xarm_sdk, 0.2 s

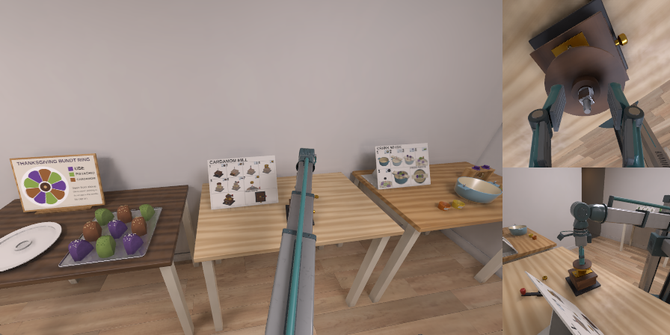R 422 -691 1007, -6 1 -100, -97 -24 6, 48. Base. Camera 19 106 1651, 62 -61 -49, -70 -71 0
arm.set_servo_cartesian([422.5, -690.6, 1006.6, 176.8, 1.4, -76.4])
arm.set_gripper_position(424)
base.move(0.0, 0.0, 0.0)

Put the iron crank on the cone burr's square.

arm.set_servo_cartesian([445.3, -724.6, 1018.0, 177.3, 1.4, -76.4])
arm.set_gripper_position(450)
base.move(0.1, 0.2, 0.0)
